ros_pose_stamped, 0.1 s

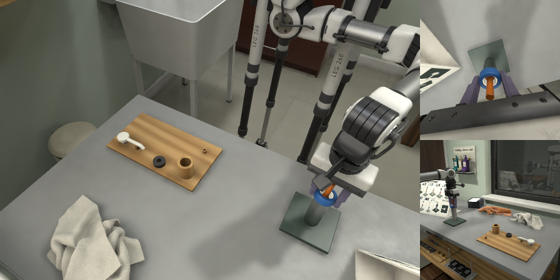R 631 310 130, 0 0 -100, 1 -100 0, 44. Base. Camera 1050 299 678, -54 -39 -75, -59 80 1
pose: {position: {x: 0.6312, y: 0.3105, z: 0.1300}, orientation: {x: 1.000, y: 0.004, z: 0.000, w: 0.001}}
gripper: {position: 0.0443}
base: {forward: 0.0000, left: 0.0000, turn_left: 0.000}

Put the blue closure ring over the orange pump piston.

pose: {position: {x: 0.6334, y: 0.3105, z: 0.1299}, orientation: {x: 1.000, y: 0.004, z: 0.001, w: 0.001}}
gripper: {position: 0.0432}
base: {forward: -0.0001, left: 0.0001, turn_left: 0.000}
